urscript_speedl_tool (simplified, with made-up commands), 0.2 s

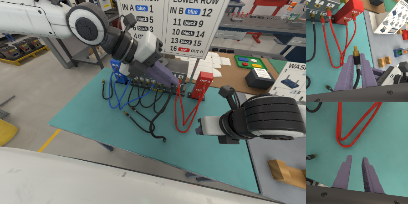R 201 400 162, 1 96 29, 100 0 -2, 25. L 67 237 272, 74 67 10, 67 -71 -24, 15. Base. Head 10 52. Camera 1369, 0 79 62, 100 0 0

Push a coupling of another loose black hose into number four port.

right: speedl(in_tool([-0.001, -0.001, 0.002, -0.01, -0.02, -0.01]), a=5)
right: rq_move(205)
left: speedl(in_tool([0.002, 0.001, 0.000, 0.00, 0.00, 0.00]), a=5)
left: rq_move(255)
set_base([0.000, 0.000, 0.00])
set_head([0.00, 0.00])
